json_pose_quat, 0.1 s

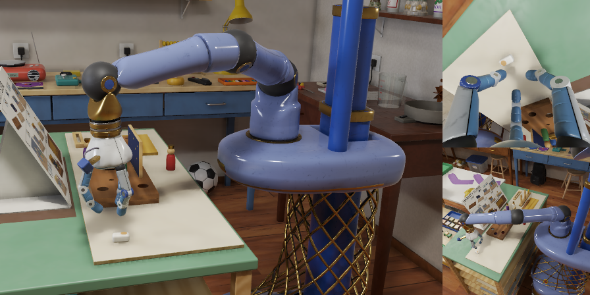R 563 352 78, -7 0 -100, 44 -90 -2, 39, tips 0 -28 147, 23 14 146, -24 14 147. Base. Camera 696 1396 521, -31 -90 -29, -95 31 4
{"arm": {"position": [0.563, 0.352, 0.078], "rotation": [0.005, -0.974, -0.224, 0.033], "gripper": 0.039, "thumb": [0.000, -0.028, 0.147], "index": [0.023, 0.014, 0.146], "middle": [-0.024, 0.014, 0.147]}, "base": [0.000, 0.000, 0.000]}

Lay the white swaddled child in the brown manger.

{"arm": {"position": [0.564, 0.378, 0.066], "rotation": [0.006, -0.975, -0.220, 0.025], "index": [0.023, 0.013, 0.146], "middle": [-0.025, 0.014, 0.146]}}
